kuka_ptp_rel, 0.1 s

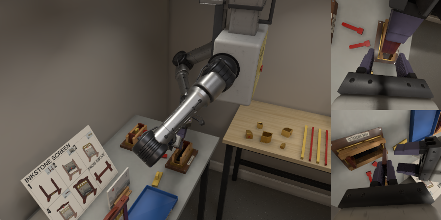R joints 61 13 -119 118 27 -52 -49, 231 80 177, 3 50 -87, 6 87 50, 9. L joints 43 57 -103 124 50 -28 -20, 244 138 159, -3 -64 -77, -100 4 1, 55. Torso joints 560. Base. Camera -161 1259 1114, 32 -78 -53, -93 -38 0

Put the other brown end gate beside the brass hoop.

R: PTP_REL {A1 1.47, A2 -4.53, A3 0.17, A4 -3.00, A5 7.42, A6 -3.90, A7 -1.15}
R: GRIP(0.0)
L: PTP_REL {A1 1.67, A2 0.22, A3 -1.22, A4 -0.70, A5 -1.47, A6 -4.25, A7 2.68}
L: GRIP(31.6)
